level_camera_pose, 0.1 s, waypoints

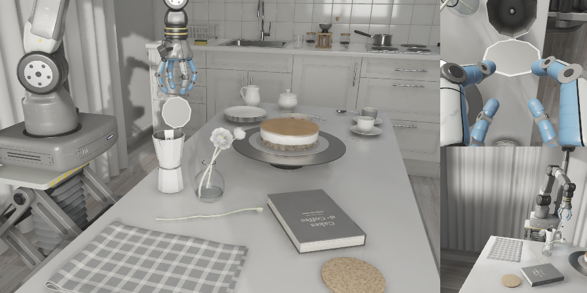R -114 233 1055, -1 100 0, -47 -1 88, 55, tips 0 -34 123, 34 0 123, 0 34 123, -34 0 123. Camera 501, 0 36 93, 100 0 0
R471558514499600500453499588055t500500500i500500500m500500500r500500500

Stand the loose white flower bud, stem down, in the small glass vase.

R471564512499600500453499588055
